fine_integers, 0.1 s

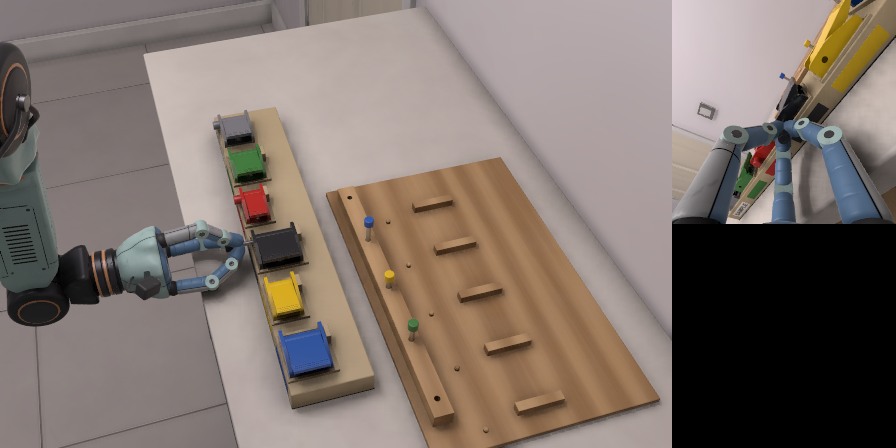R 303 420 42, 100 6 1, 1 1 -100, 0, tips 0 -7 144, 6 3 144, -4 2 143. Base. Camera 280 -265 794, 16 67 -73, 97 -23 0
30310,41987,4196,-12251,11670,-11667,0,0,-665,14401,579,271,14356,-421,151,14329,0,0,0

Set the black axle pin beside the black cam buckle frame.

30563,41978,4182,-12253,11671,-11656,0,0,-461,14297,269,168,14245,-123,45,14228,-2,11,-1
